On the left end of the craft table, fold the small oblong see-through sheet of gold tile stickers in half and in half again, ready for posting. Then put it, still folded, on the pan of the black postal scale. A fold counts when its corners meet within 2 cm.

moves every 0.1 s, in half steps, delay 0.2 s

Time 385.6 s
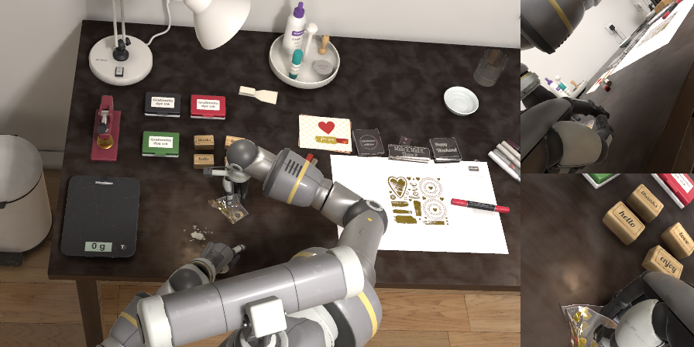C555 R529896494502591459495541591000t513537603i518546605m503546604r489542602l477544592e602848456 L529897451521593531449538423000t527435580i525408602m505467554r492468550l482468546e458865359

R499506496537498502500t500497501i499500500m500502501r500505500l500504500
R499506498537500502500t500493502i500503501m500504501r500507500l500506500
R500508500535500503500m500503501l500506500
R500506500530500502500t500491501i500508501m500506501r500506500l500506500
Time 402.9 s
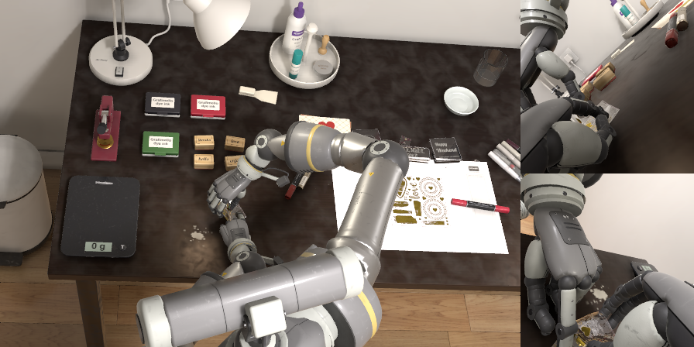C555 R527891484489599491423486438020t513523604i518556605m503555605r489556602l477558592e603810468 L535903474494594534518535408000t527435580i524408602m505467554r492468550l482468546e490867376

Rt500502500i500499500m500499500r500498500l500498500
Rt500497500r500502500l500502500
Rt500498500
Rt500500501r500499500l500499500
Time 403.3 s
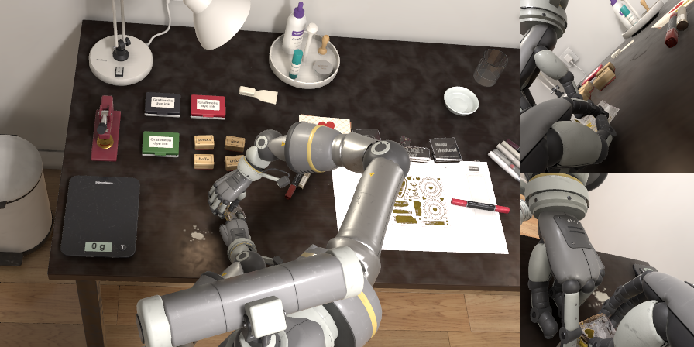C555 R527891483489599491423486438016t513526604i518554605m503554605r489554602l477555592e603809468 L535903474494594534518535408000t527435580i524408602m505467554r492468550l482468546e490867376

R500502500500502500500t500502500i500497500m500498500
R502502499500506500500t500505499i500499500m500499500r500495500l500495500
Rt500502499i500501500r500499500l500499500
R500500500500502500500t500503500i500499500m500497500r500498500l500498500
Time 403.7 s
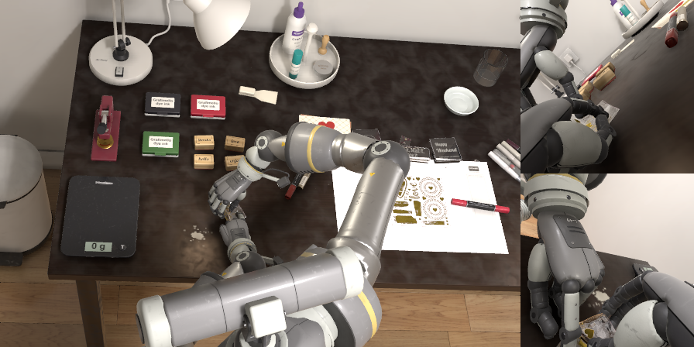C555 R528891483489599492421486440013t513528604i518553605m504553605r489551602l477552592e604810468 L535903474494594534518535408000t527435580i524408602m505467554r492468550l482468546e490867376

Ri500497500m500496500
hold
Rt500499500i500500501m500501500r500499500l500499500
Rt500505499i500499500m500499500r500496500l500496500
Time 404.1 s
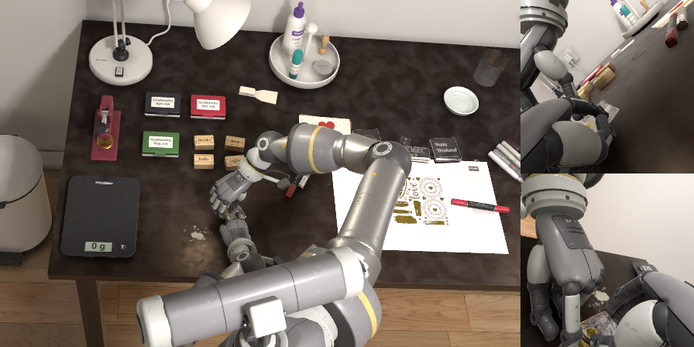C555 R528891483489599492421486440008t513529604i518551605m504550605r489550602l477551592e604809468 L535903474494594534518535408000t527435580i524408602m505467554r492468550l482468546e490867376

Rt501510497i500496499m500498499
Rt501510497m500497499
Rm500497499r500498500
Ri499497499l500499500
Rt500504499 Li500505501
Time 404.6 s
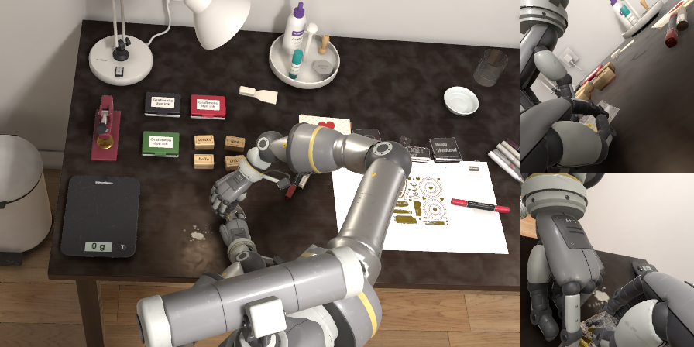C555 R528891483489599492421486440000t513536602i518549605m504548604r489546602l477548592e604809468 L535903474494594534518535408000t527435580i524408602m505467554r492468550l482468546e490867376

hold
Rl500499500
Rt501505498i500496499r500499500
Rm500498500 Li500505502
hold
hold
Rl500499500
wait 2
R503506501491500510500
R505510502484500521500
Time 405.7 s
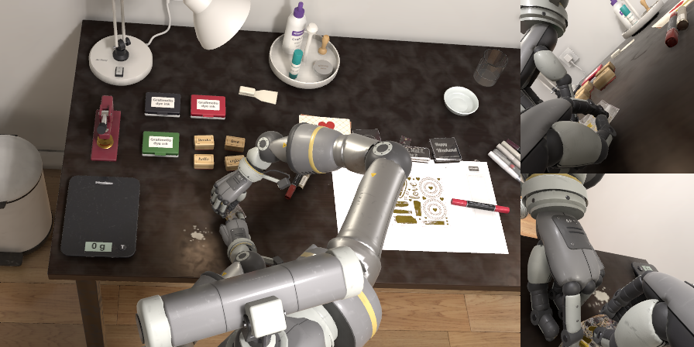C555 R528891483489599492421486440000t513536603i517549605m503547605r489545603l476545592e604809468 L535903474493594534518535408000t527435580i524408602m505467554r492468550l482468546e490867376

R505510502483500523500 Li499505502
R505510502485500522500
R503514501488500515500
R500514500
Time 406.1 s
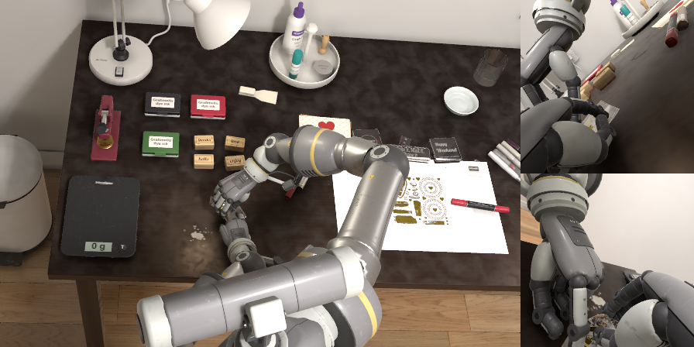C555 R528892483473594480425467443000t513537602i517549605m503547605r489544603l476545592e603814468 L535903474494594534518535408000t527435580i524408602m505467554r492468550l482468546e490867376

R499514498502500499500
R501514497505500496500
R502512499502500495500
hold
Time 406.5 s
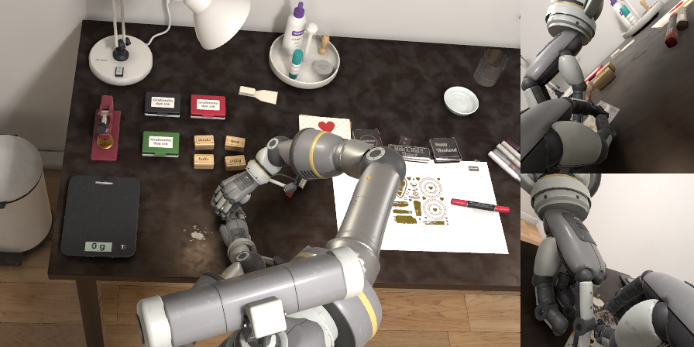C555 R528894483472594479425465443000t513539602i517550605m503549606r489545603l476545592e602815468 L535903474494594534518535408000t527435580i524408602m505467554r492468550l482468546e490867376

hold
hold
R500504500502500495500e494492502
R497502499506498492500
R497504497506496494500
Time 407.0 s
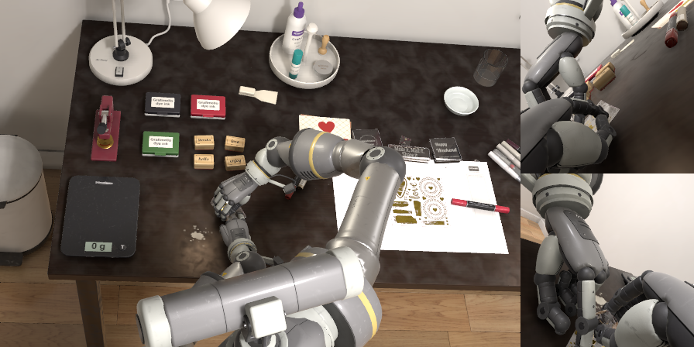C555 R528895483473594479425466443000t513538602i517550605m503549606r489545603l476545592e602814468 L535903474494594534518535408000t527435580i524408602m505467554r492468550l482468546e490867376

R496508495502494495500
R494510496502494495500
R497512497
R499512496501498497500
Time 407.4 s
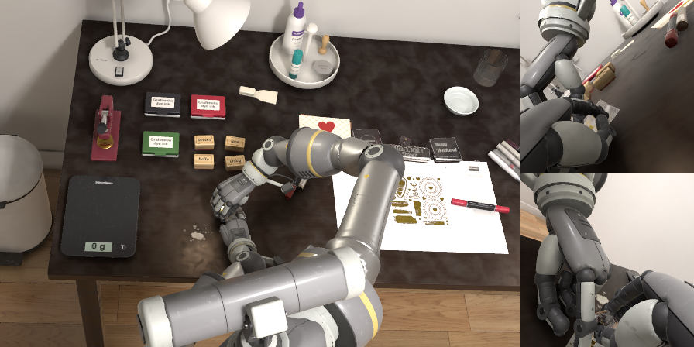C555 R527895482478596482426472439000t514538602i517550605m503548606r489545603l476545592e600813469 L535903474494594534518535408000t527435580i524408602m505467554r492468550l482468546e491867376

R499512498
R500510500
R501508502
hold
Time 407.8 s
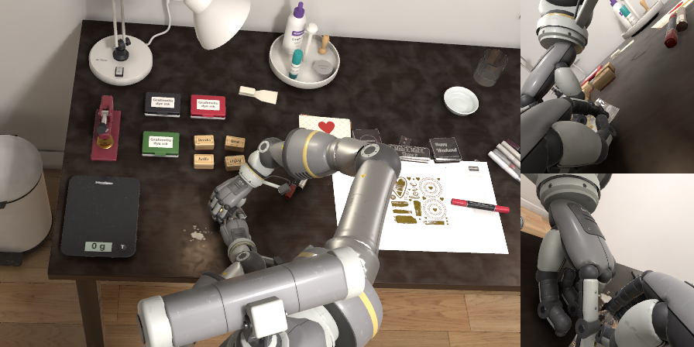C555 R526897482479596482426473439000t514538602i517551605m503548606r489545603l476545592e599814469 L535903474494594534518535408000t527435580i524408602m505467554r492468550l482468546e491867376

hold
R500506500 L500496500
L499490496
L499486485
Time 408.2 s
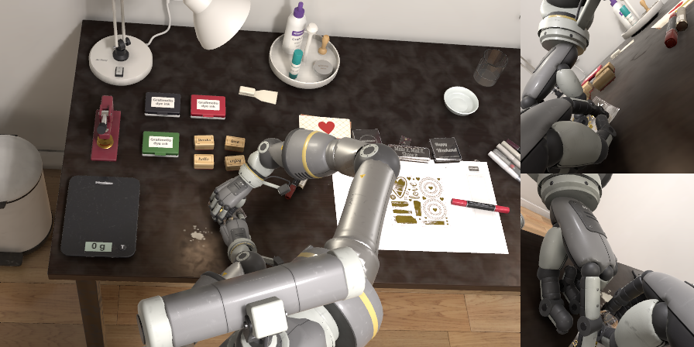C555 R526897482479596482426473439000t514539602i517551606m503548606r489545603l476545592e599814469 L535902474494594534518535408000t527435580i524409602m505467554r492468550l482468546e490866376

L498488475i500499500
L491494469i500497499
L483498470i500496499
L478502480i500497499e471506485
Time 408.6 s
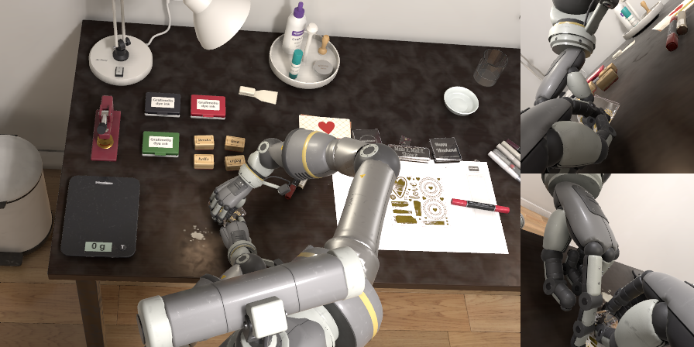C555 R526897482479596482426473439000t514539602i517551606m503548606r489545603l476545592e599814469 L534900469493594534518534408000t527435580i524410603m505467554r492468550l482468546e487868373

L477504489e474502492
L480506498
L489506504
L493508505
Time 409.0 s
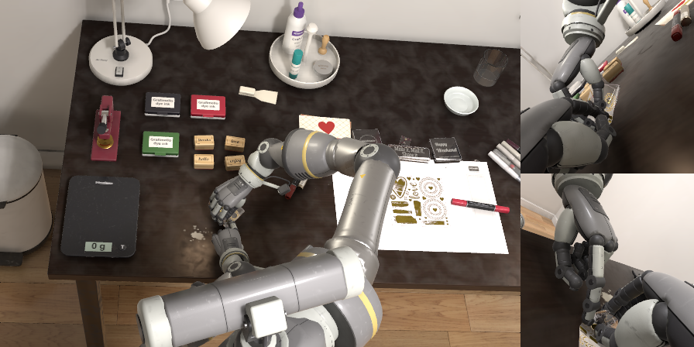C555 R526897482479596482426473439000t514539602i517551606m503548606r489545603l476545592e599814469 L529900466494594534518534408000t527435580i524408602m505467554r492468550l482468546e482869370

L495508504
hold
hold
L500502500
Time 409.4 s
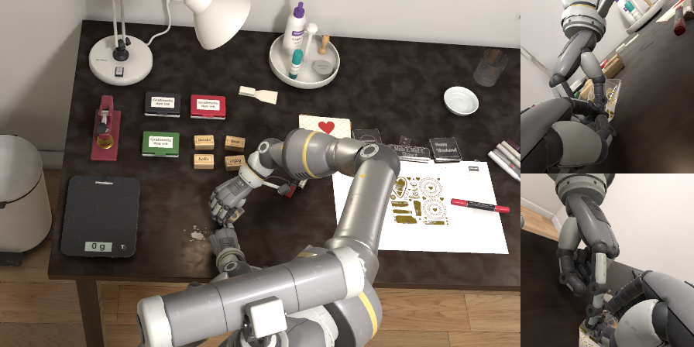C555 R526897482479596482426473439000t514539602i517551606m503548606r489545603l476545592e599814469 L528902466494594534518534408000t527435580i524408602m505467554r492468550l482468546e482869370

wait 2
R500504500t500500501r500500499l500502500
R501502502t499494502i500498499m500500499r500504500l500505500 L501504502
R499500503501500497500t499489503i501500500m500503500r500506500l500506500 L499504503
R497500503503500497500t499489503m500503500l500505500
R495498504503502497500t499489502l500504500 L497502503i500501500
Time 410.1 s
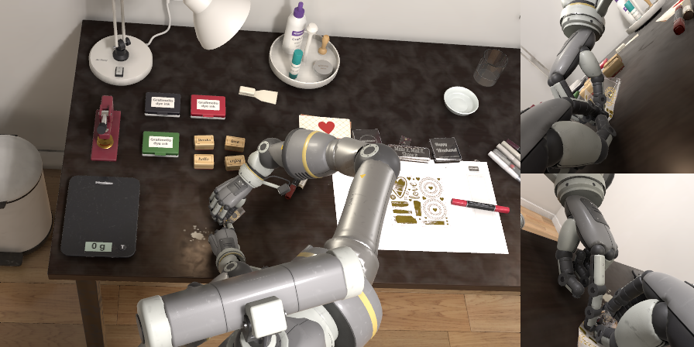C555 R526897482480596483426473438001t514536603i518551605m503549605r489549603l476549592e599814469 L528902466494594534518534408000t527435580i524407602m505467554r492468550l482468546e482869370

R495496504503504497500t499491502 L497502503
R496496506504504494500t499492501i499500500 L498502505
R496494506504504494500t499494501 L498504505
R497492503504504494500t499496500 L497504503i500501500
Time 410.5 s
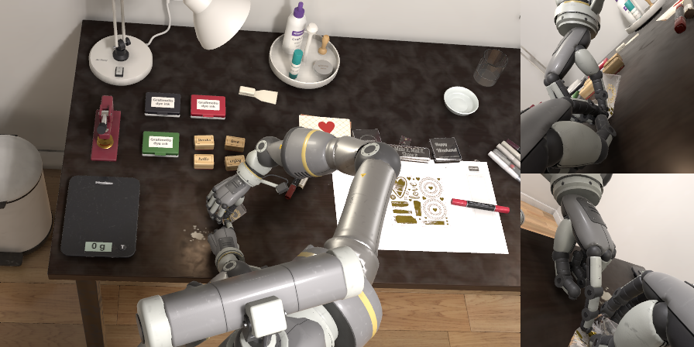C555 R525896483483597486424478439012t513526605i518551606m503551605r489551603l476553592e599813469 L528902467493594534518534408000t527435580i524407602m505467554r492468550l482468546e482869371

R500492500504504494500t499500500 L498504501
R500494500504504494500t500504500
Li500502501
R500500500500500500500
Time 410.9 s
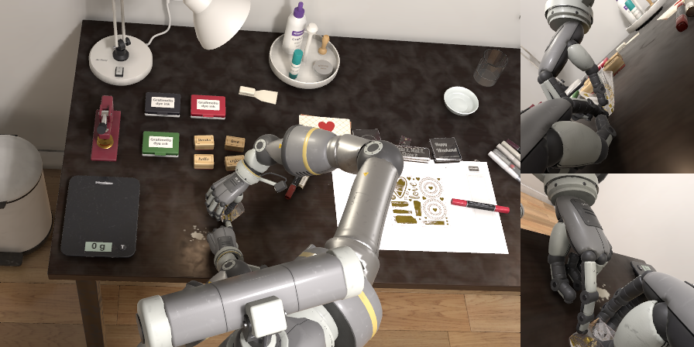C555 R525894483487599490421483441014t512524605i517551606m503551605r489551603l476553592e600811469 L527903468493594534518534408000t527435580i525407601m505467554r492468550l482468546e482869371

Rt500502499
Li499503501
hold
Li499504501
R499502504499508503500
R498504507497516503500 Li499504502
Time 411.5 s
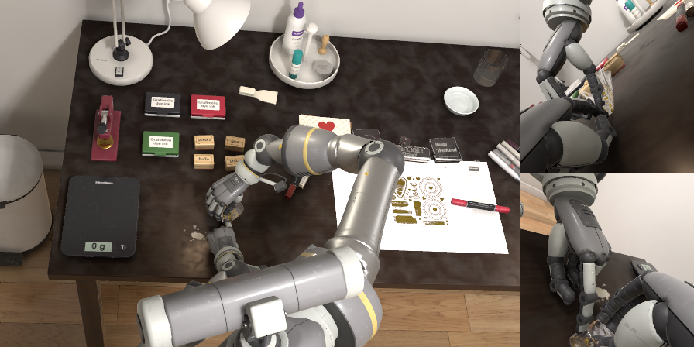C555 R525894483487599490421483441011t512528604i517551606m503551605r489551603l476553592e601811469 L527903468494594534518534408000t527435580i524407601m505467554r492468550l482468546e482869371

R500504511496520506500
R500504513496520508500
R502504512496520508500 Li500505502
R500506513496518508500
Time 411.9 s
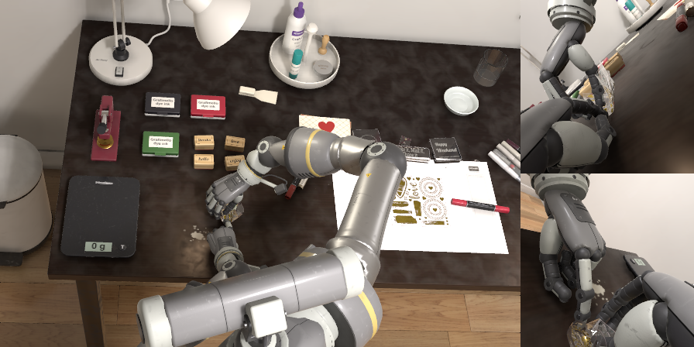C555 R525895485482598489415479451011t512528604i517552606m503551605r489551603l476553592e603812468 L527903468494594534518535408000t527435580i524407602m505467554r492468550l482468546e482869371

R501508508498512505500
R501508504501508502500
R501508502
R501508502500500500500t500498501 Li499505502
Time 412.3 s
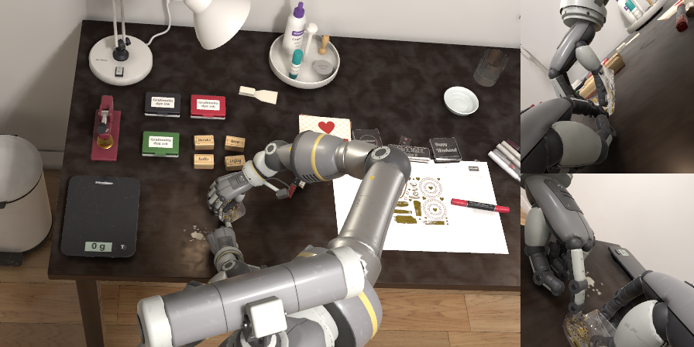C555 R525896487476597490411474462010t513529604i517552606m503551605r489551603l476553592e605813467 L527903468494594534518535408000t527435580i524407602m505467554r492468550l482468546e482869371

hold
Rt499497501 L501504502
Li500504501
Rt499496501m500498499
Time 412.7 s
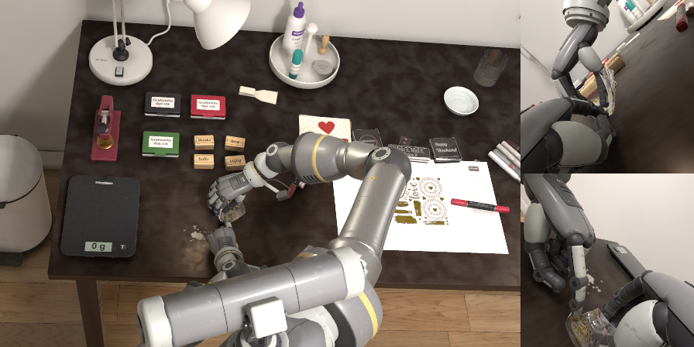C555 R525896487476597490411474463009t513529604i517552606m503552605r489551603l476553592e605813467 L528903468494594534518535408000t527435580i524407602m505467554r492468550l482468546e482869371

Li500504501
Rt498495501 L498496501498502501500i500505501
Ri501499499 L499488503498504501500
L498486507500508500500
Rt498495501 L499488509500512500500i500498500
Rt498494502 L498496511500514500500i500496499
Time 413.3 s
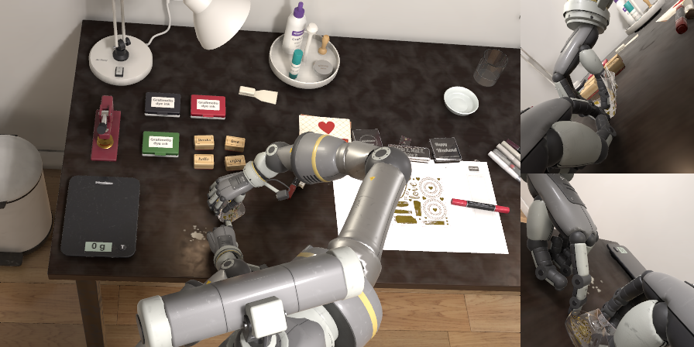C555 R525896487476597490411474463009t513529604i518551605m503551605r489551603l476553592e605813467 L527901468494594534515534407000t527435580i524412603m505467554r492468550l482468546e481868371

L499502515499512498500
Rt497494501 L502510512500508500500
R500508500i499499500 L503512508500504500500
Rt497493501 L501512502
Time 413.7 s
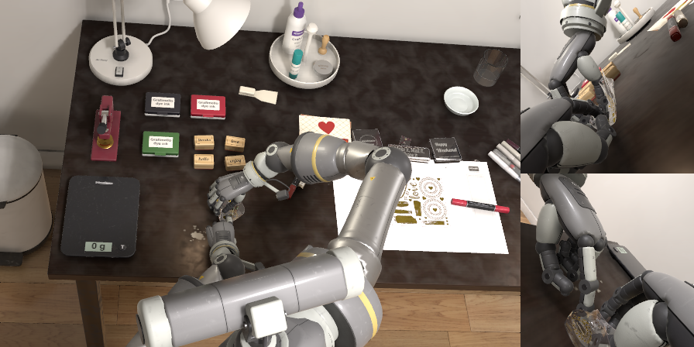C555 R525896487476597490411474463009t513529605i518551605m503551605r489551603l476553592e605813467 L527901471497594534507534406000t527435580i524408602m505467554r492468550l482468546e479867372

L500510500
Rm501499500
hold
Rt497493501m500501500
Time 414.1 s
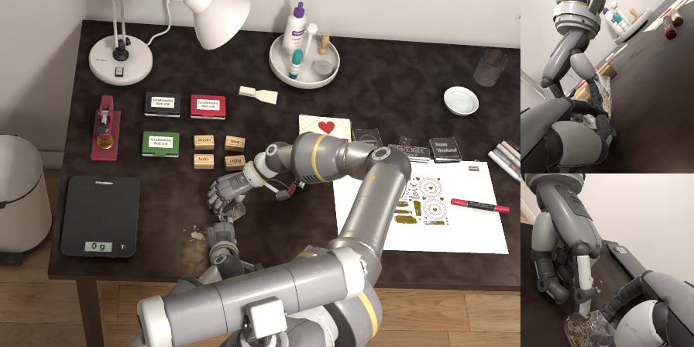C555 R525896487476597490411474463010t513528604i517551605m504551605r489551603l476553592e605813467 L528903471498594534507535406000t527435580i524407601m505467554r492468550l482468546e480867372

L499504503
R500508500499500498500 Li501502501
R500504500501508496500i500500501
R499500498504516492500
R501502496503522490500 Li500503502
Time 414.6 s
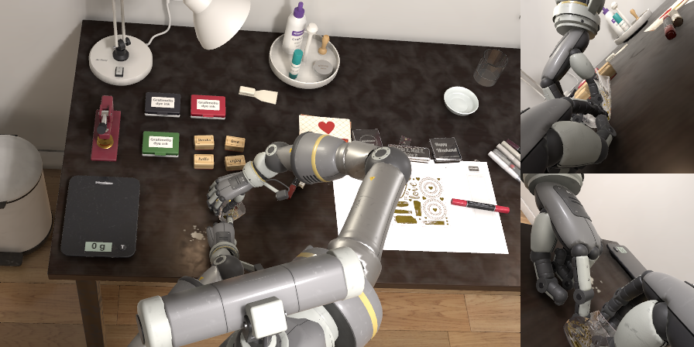C555 R525896487478597492409477466012t511527604i517551606m503552605r489551603l476553592e605813467 L528903471498594535507535406000t527435580i525406601m505467554r492468550l482468546e480867372

R501502496502528489500t500499500i500498499m500499500r500499500l501498500 Li500504502
R501504497504530486500t503505499i500496499r500496500l500496500
R502506499502526487500t504510498i500494499r500494500l500493500
R502504499501518491500t504513497i500493498m500498499e504496499 Li499504501
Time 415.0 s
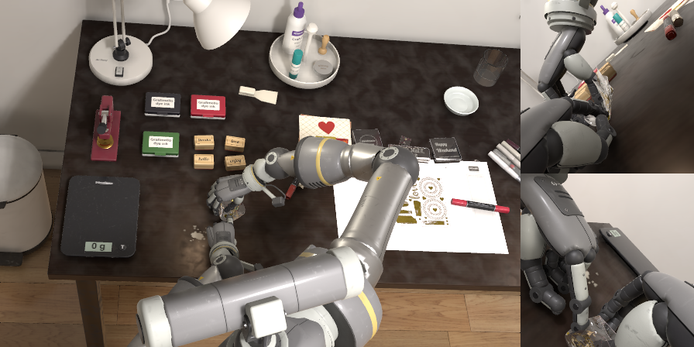C555 R525896487485599498403485483012t510525604i517550605m503552605r489550603l477552592e608810465 L528903471498594535507535407000t527435580i525406602m505467554r492468550l482468546e480867372

R501504497501508496500m500497499
Rr500498499
R502504499499500498500 Li499505502
Rt501507498r501498499l501499500
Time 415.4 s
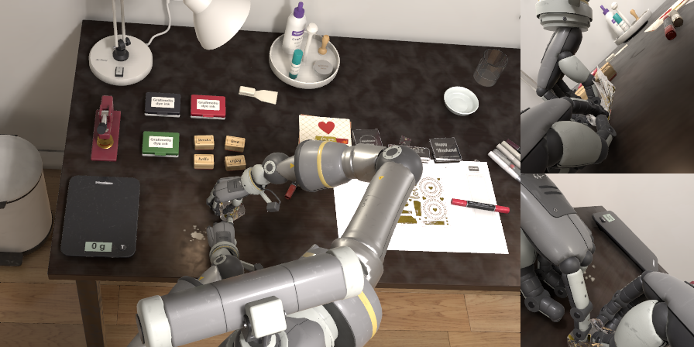C555 R525897487489599499401489491003t512533603i518547605m503551605r489546603l476546592e609809465 L528903471498594535507535406000t527435580i525407601m505467554r492468550l482468546e479867372

hold
Ri500495499m500497500
Rr500498500 Li498505502
Ri499494498m500497499r500497500l500499500
Rt501507498i499493498m500497499l500498500
Rr500497499 Li498506502
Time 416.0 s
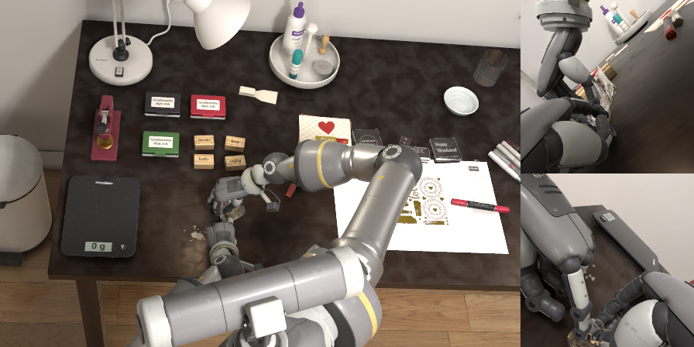C555 R525897487490599499401490492001t512534603i518547605m503550605r489545603l477545592e609809465 L528903471498594535507535407000t527435580i524407602m505467554r492468550l482468546e479867372

hold
Rm500497499r500497499
hold
Ri500493497
Rt501508497 Li499505501
R502502499500500500500
R502498499501500502500
R504494499499500504500
R504492501499498504500i499494498e516510490
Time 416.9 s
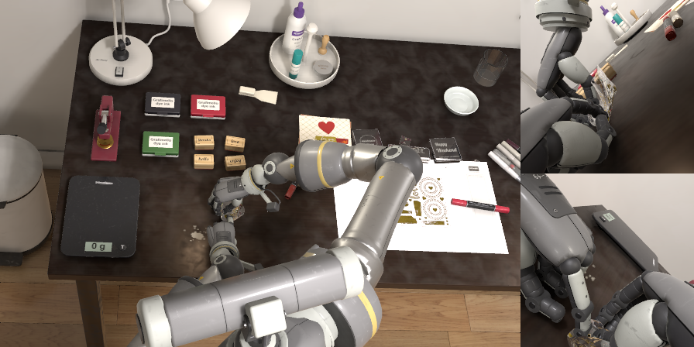C555 R526896487489599500401489492000t512534603i518546605m503548605r489543603l477543592e610809465 L528903471498594535507535407000t527435580i524408601m505467554r492468550l482468546e479867372

R506492500499498504500
R511492500499500504500 Li499505502
R511494500499500504500
R509496501
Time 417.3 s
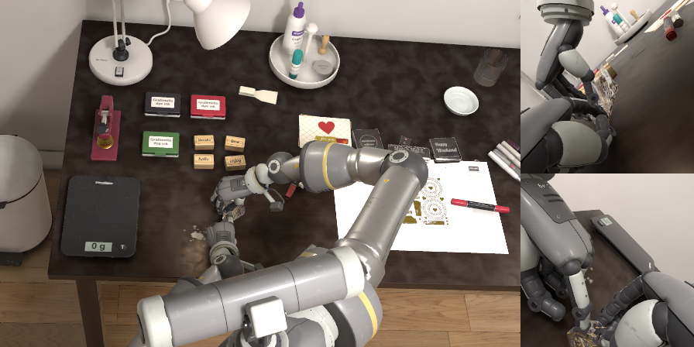C555 R527894487486599499401486491000t512535603i518546605m503547604r489542602l477543592e613810463 L528902471498594535507535407000t527435580i524408601m505467554r492468550l482468546e480867372

R506500500
R504502501m500499500
hold
hold
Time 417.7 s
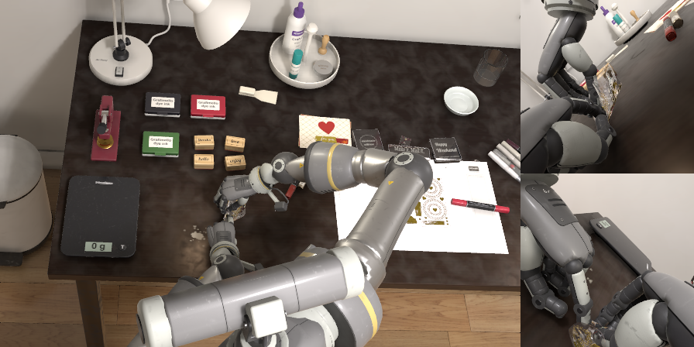C555 R529894487485599499402485491000t512536603i517546606m503546604r489542602l477543592e614810462 L528902471498594535507535407000t527435580i524408602m505467554r492468550l482468546e480867372

Rt501506498l500499500
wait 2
R502502499498500501500
R502504499499500503500 L496506501
R502504499499502504500 L496502501i499506503
R502502499499504504500 L498498501
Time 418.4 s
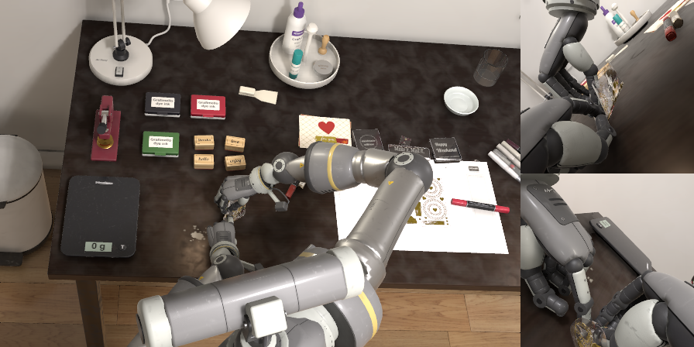C555 R529894487484599499402484492000t512536603i517547606m503546604r489541602l477542592e614810462 L528902471498594535507535407000t527435580i524408602m505467554r492468550l482468546e480867372

R502502499500504506500 L503498501498500501500e496494508
R504502499499504509500 L506500500498502501500i498504501
R506502500499504509500 L508500499498504501500i499502500
R508502499499506509500i500493498 L512502498500504500500
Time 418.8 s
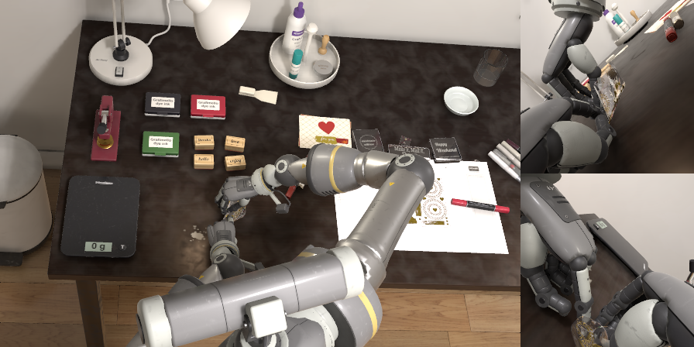C555 R529895486479598499402479495000t512536603i517546606m503546604r489541602l477542592e616811461 L528902471498594535506535406000t527435580i524411604m505467554r492468550l482468546e479866373

R506502500501506508500 L516502498500504500500i500501500
R504502501502504506500 L516502498498504501500i500500499
R504502501499504503500r500499500 L514502497498506501500i500499499
R504502499498504501500 L514504497500506500500i501499500
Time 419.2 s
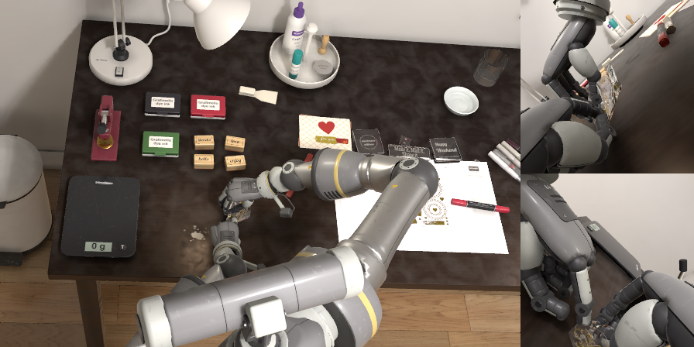C555 R530895486473596500404473498000t513536603i518546606m503546604r489542602l477542592e618812460 L531902471499594534503535406000t527435580i523411603m505467554r492468550l482468546e480866374

R502502499500504500500 L510506499i501499500
R500502500500504500500 L506508498
R500500500500504500500 L502506499i501501500
Li502502501
